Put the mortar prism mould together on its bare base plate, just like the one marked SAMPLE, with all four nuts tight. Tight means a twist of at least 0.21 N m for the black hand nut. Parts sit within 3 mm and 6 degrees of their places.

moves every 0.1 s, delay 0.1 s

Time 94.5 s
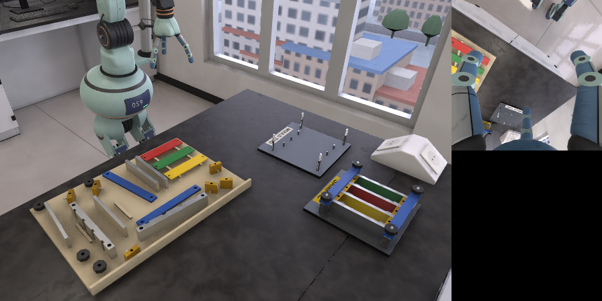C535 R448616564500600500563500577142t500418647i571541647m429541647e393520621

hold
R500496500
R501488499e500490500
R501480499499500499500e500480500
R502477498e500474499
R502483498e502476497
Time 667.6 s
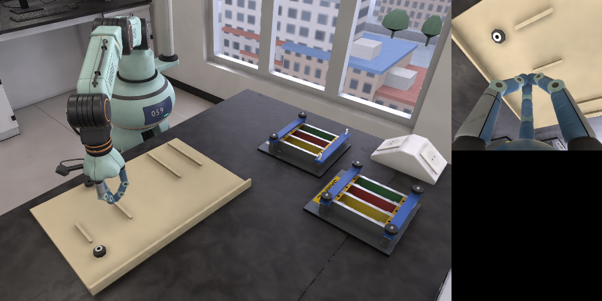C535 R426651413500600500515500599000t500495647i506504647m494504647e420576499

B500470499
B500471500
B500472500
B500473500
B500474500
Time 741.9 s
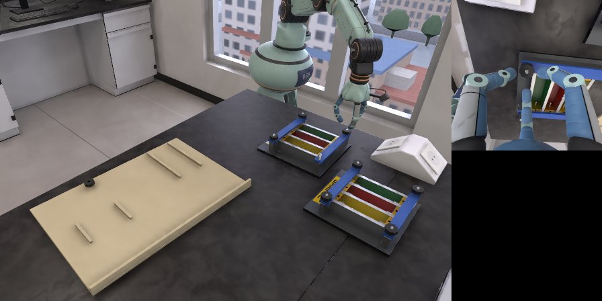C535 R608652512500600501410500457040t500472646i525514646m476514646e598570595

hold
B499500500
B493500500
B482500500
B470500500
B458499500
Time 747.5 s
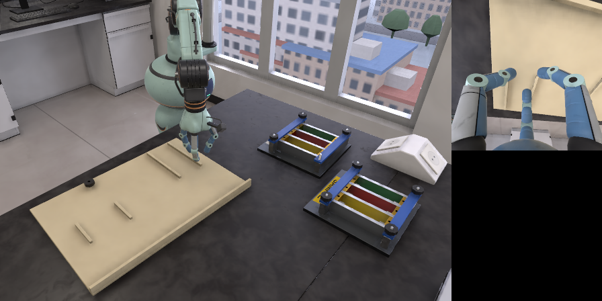C535 R478652466500600500409500458040t500472646i525514646m476514646e469569550

B501475500
B500478500
B500480500
B500482500
B500485500
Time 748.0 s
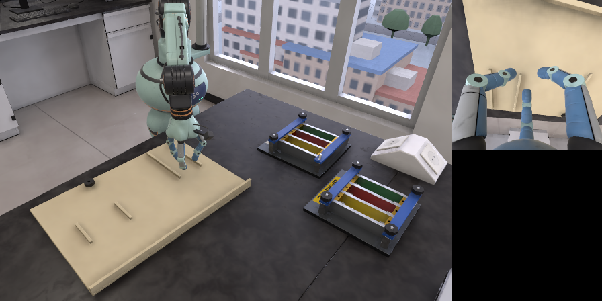C535 R470652456500600500409500458040t500472646i525514646m476514646e461569540

B500487500
B501490500
B501492500
B500494500
hold
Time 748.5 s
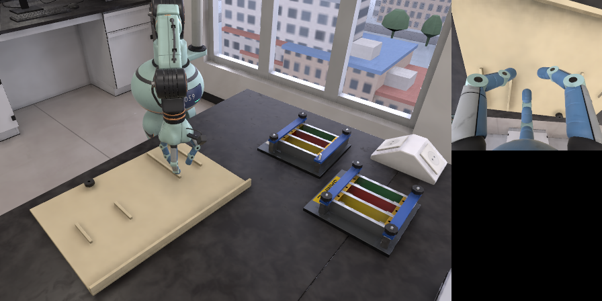C535 R466652451500600500409500458040t500472646i525514646m476514646e456569535

hold
hold
hold
hold
hold
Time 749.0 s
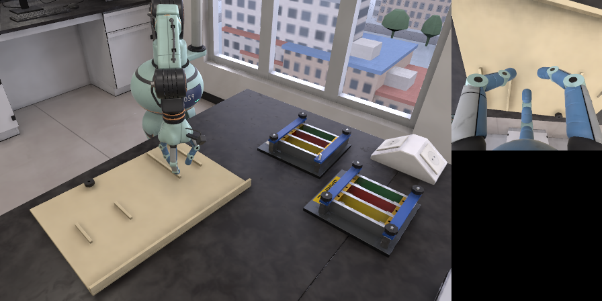C535 R466652451500600500409500458040t500472646i525514646m476514646e456569535

hold
R492496501500494500500
R482492502500487500500
R468492503500478500500
R457495505500470500500
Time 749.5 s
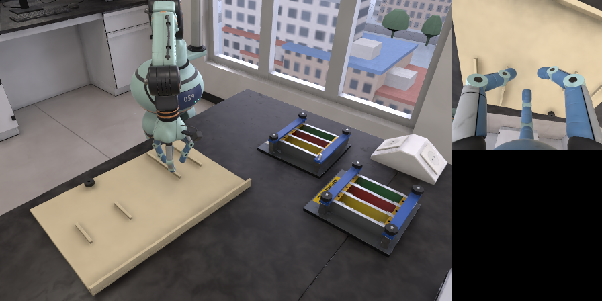C535 R460650452500600500416500446040t500472646i525514646m476514646e454567535

R450497505500465500500
R447499506500463500500
R446500506500462500500
R445500506500461501500
R446501505500461501500
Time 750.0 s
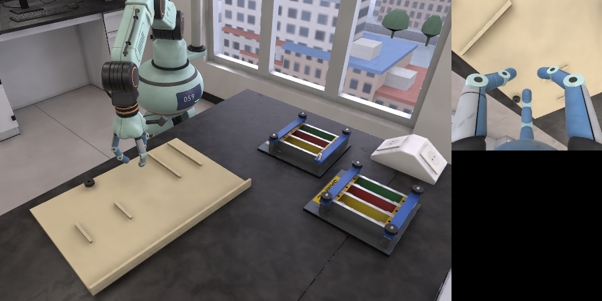C535 R432649455501600500469500405040t500472646i525514646m476514646e440561537

R446504506501461501500
R447508506501462500500
R449513505500463500500
R454520505500467501500
R462525504500472501500
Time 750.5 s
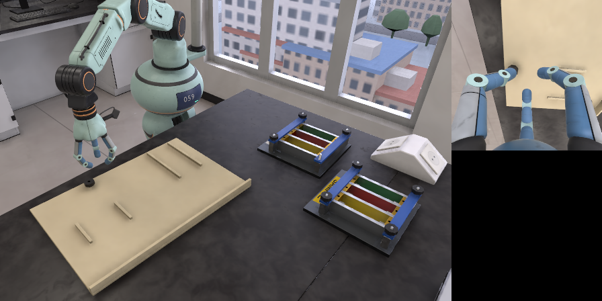C535 R403654458501600501539500408040t500472646i525514646m476514646e425564537

R475524502500482500500
R487521501500491500500
R496512501499496501500
R499504501
hold
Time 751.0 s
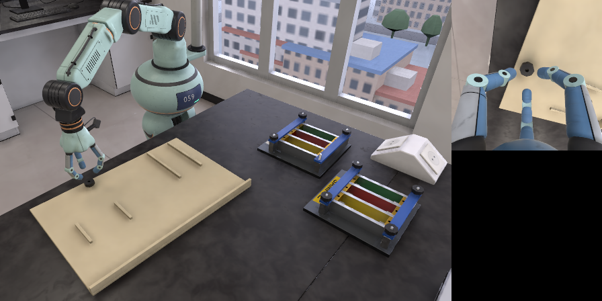C535 R394664459500600500561500420040t500472646i525514646m476514646e419571536

hold
R500507499
R500514499
R500518500
R500518500
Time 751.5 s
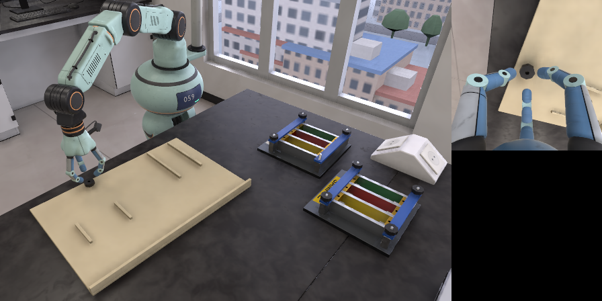C535 R394668459500600500560500420040t500472646i525514646m476514646e419573536

R500515500
R500513500
R500508500
R500504500
R500502500
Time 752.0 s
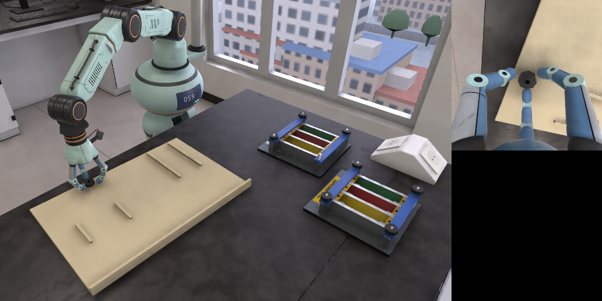C535 R393674459500600500560500420040t500472646i525514646m476514646e418577534

hold
hold
Rt500504500i496498500m504498500
hold
Ri496498500m504498500
Rt500504500i496498500m504497500
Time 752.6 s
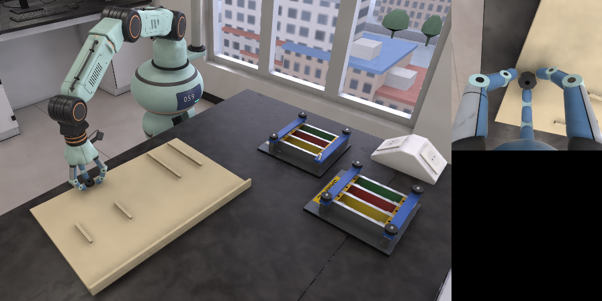C535 R393675459500600500560500420035t500475646i522513646m479513646e418577534

Ri496498500
Rt500504500i496498500m504497500
Rt500501500i498499499m502499499
Rt500504498i493496497m507496497
Rt500508496i488493494m512493494
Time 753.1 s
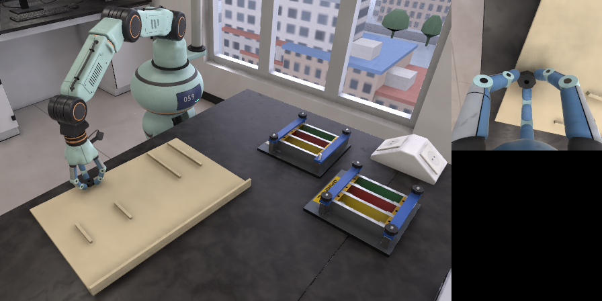C535 R393675459500600500560500420028t500478647i519511647m481511647e418577534

Rt500510495i487492493m513492493
Ri488493494
Rt500509496
R500498500
R500497500
R500495500
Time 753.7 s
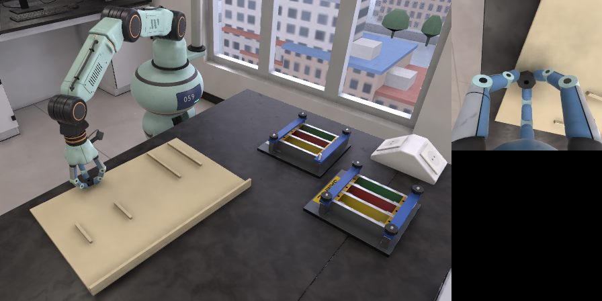C535 R394674459500600500560500420025t500479646i518510646m483510646e418577534

R500493500
R500492500
R500491500
R500491500
R500492500
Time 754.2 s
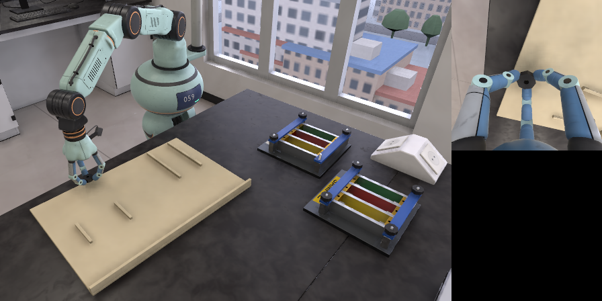C535 R394670459500600500560500420025t500479646i518510646m483510646e419575535

R500495500
hold
hold
hold
R500492500
R500483500500499500500
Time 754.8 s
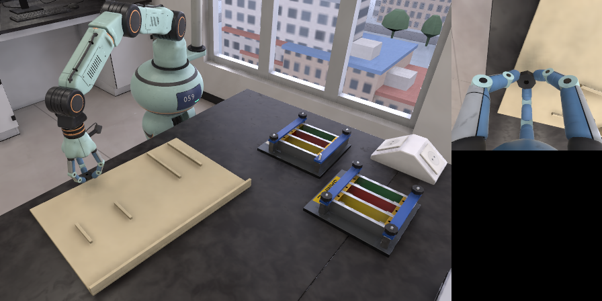C535 R394669459500600500560500420025t500479646i518510646m483510646e419574535

R500474500500494500500
R501470500501487500500
R502472499501478500500
R503479499500470500500
R503485499500467500500i489492494m511492494
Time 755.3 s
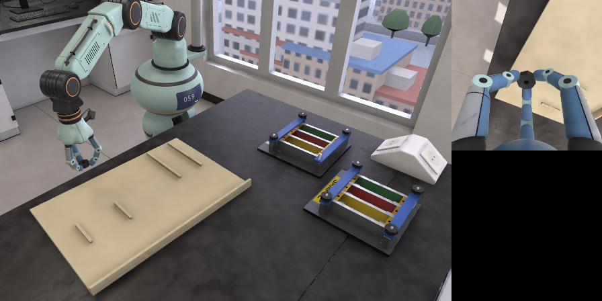C535 R394655459500600501575500434025t500479646i518510646m483510646e420568537

R503489499500467500500
R503493499500467500500
R503496499500466500500
R503498499501466500500
R503499499500466500500
